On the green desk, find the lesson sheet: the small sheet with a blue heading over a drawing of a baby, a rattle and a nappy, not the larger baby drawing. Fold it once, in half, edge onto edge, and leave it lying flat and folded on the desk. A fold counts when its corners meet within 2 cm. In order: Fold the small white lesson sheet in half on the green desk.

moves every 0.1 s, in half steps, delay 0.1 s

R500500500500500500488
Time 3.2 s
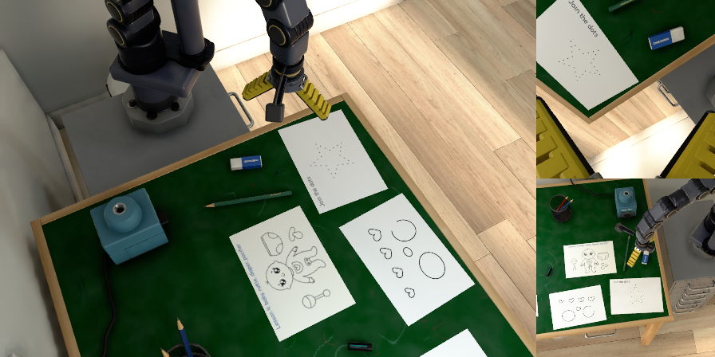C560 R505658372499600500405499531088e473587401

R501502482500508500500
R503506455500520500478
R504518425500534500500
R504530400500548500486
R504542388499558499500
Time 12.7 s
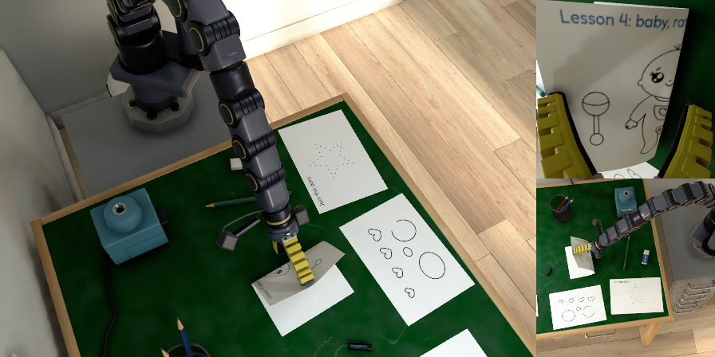C560 R509696318526581447465559573079e480619374

R501504499508500506500
R497506506510500504500
R494506514511500506500
R493502518513500507500
R490500518514500506500
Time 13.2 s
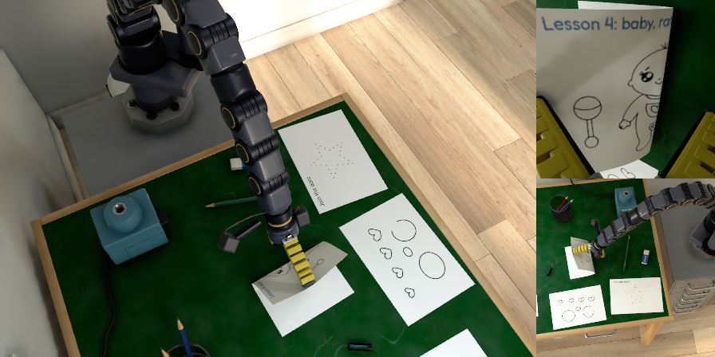C560 R508697320522587455462550578086e480619372

R490492518513500504500
R490484518513500507500
R492472517514500508500e487474501
R490458518517498508500
R486432528525492514500
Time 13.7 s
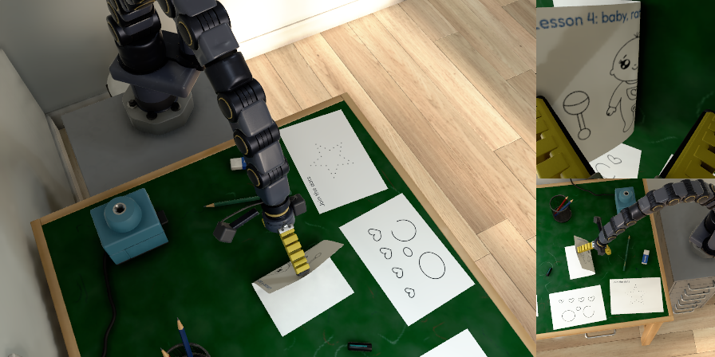C560 R505692325516593467459537583086e477614372

R482416538533482518500
R480440540524462518500
R483476534513442516500
R486494531506432511500
R486496528503428508500
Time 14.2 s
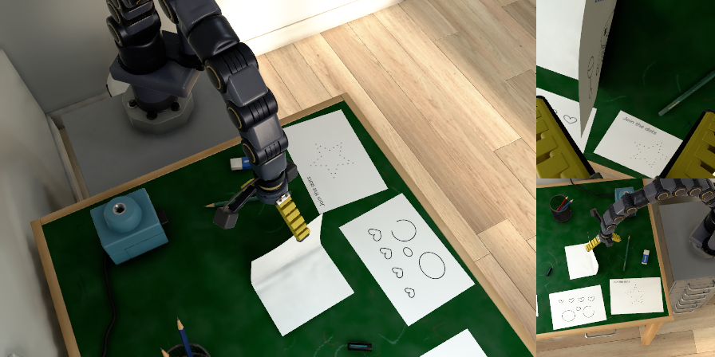C560 R501678335508599489428513568086e472604374

R487498527503426508500
R490498524503426508500
R489498520503428508500
R490498518503428508500
R494500514503426508500
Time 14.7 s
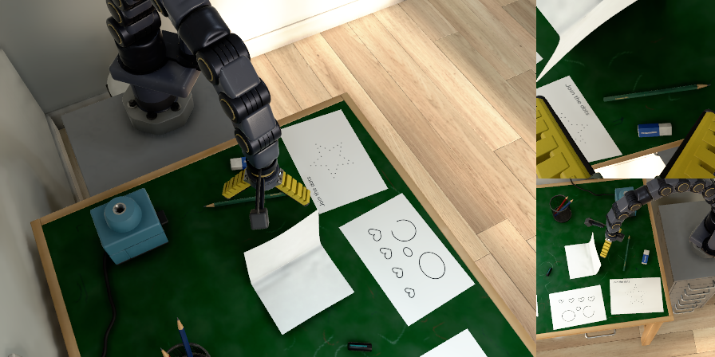C560 R497677341505600497400506507086e469602375

R496500510501428510500
R497500506501444507500
R499500504501462504500
R499500501500480503500
hold
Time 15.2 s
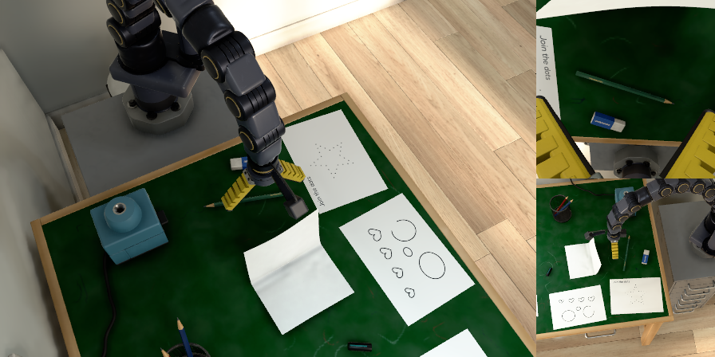C560 R496677343500600500410500457086e470602375

hold
R506502486500498500488
R513504467500492500461
R520510455500486500500
R525518449500484500460
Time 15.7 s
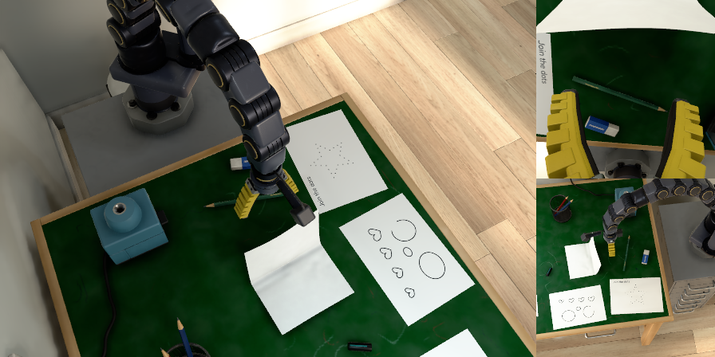C560 R498678339500600500412500452052e471604373

R524534453500488500500
R523546460499496499485
R523542466
R523532466
R521528467
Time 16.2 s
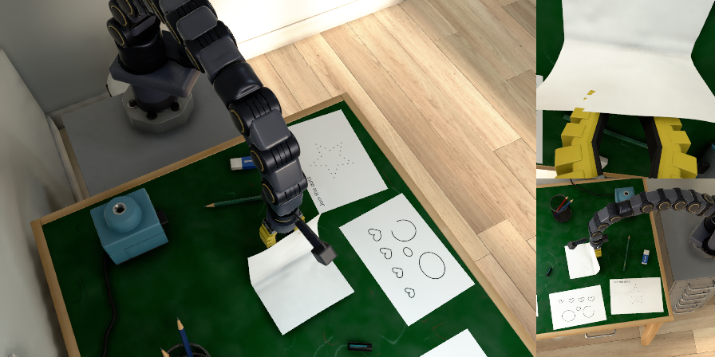C560 R505687327500600500416500446022e480617365

R517532475
R514534480e521546490
R511536483
R506536489
R501534496
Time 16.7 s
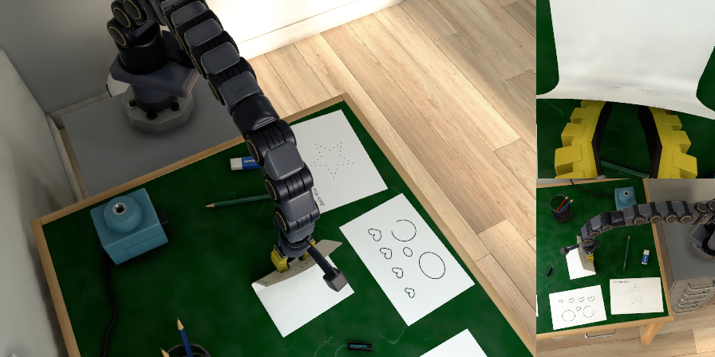C560 R509696321500600500416500446022e486629361

R499530501
R497526503
R497522503
R499520501
R499514501
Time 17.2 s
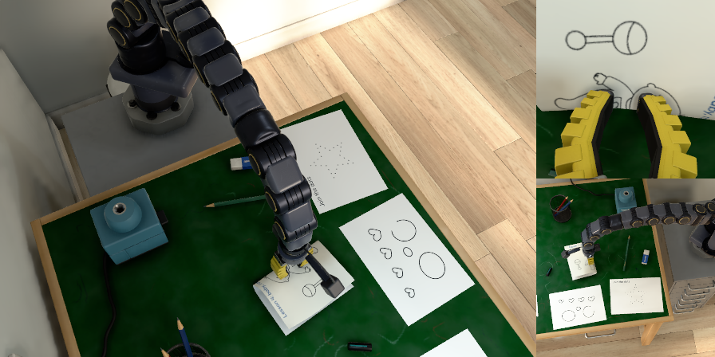C560 R509704321500600500416500446022e487634360

R500508500
R500508500500500500497
hold
hold
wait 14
R499506501
